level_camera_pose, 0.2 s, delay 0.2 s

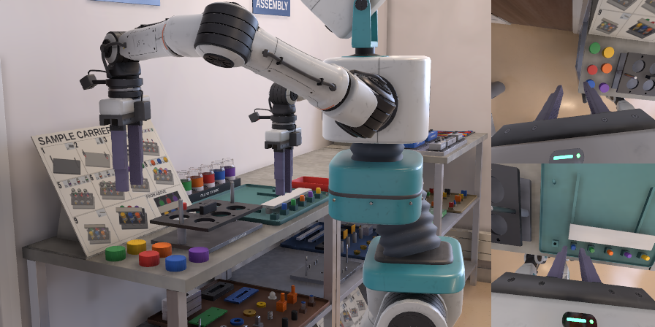R 97 371 1715, -1 100 0, 51 0 86, 29. L -231 249 1240, 0 100 0, 27 0 96, 53. Base. Camera 446, 0 17 99, 100 2 0
R524593679499600500551500586029 L442562560500600500527500596053 B500500500

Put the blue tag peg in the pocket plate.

R525596679500600500551500586029
